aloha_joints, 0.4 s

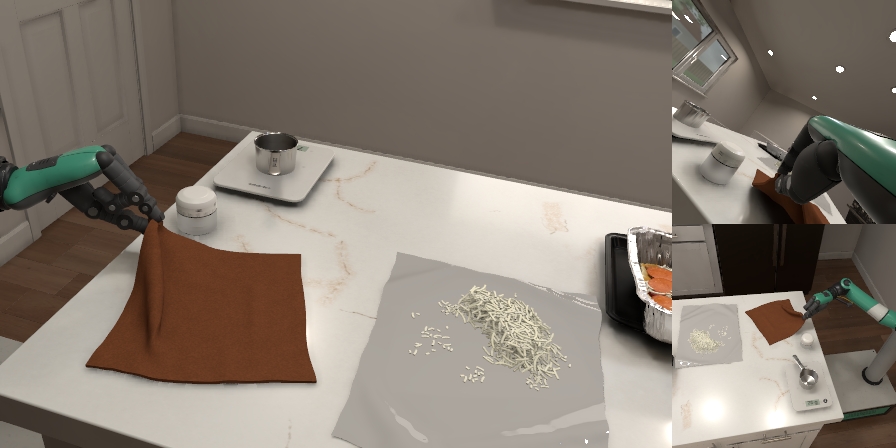R joints 46 -23 125 79 -71 -75, 475 -57 80, 68 28 -68, 62 27 73, 0, tips 21 47 154, 24 68 156, 9 56 79. Camera 904 -684 544, -21 82 -53, 96 29 7
[0.809, -0.399, 2.190, 1.381, -1.245, -1.310, 0.00, 0.021, 0.047, 0.154, 0.024, 0.068, 0.156, 0.009, 0.056, 0.079]

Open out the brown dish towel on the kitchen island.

[0.929, -0.447, 2.070, 1.539, -1.315, -1.519, 0.00, 0.023, 0.064, 0.148, 0.028, 0.049, 0.149, 0.009, 0.055, 0.079]
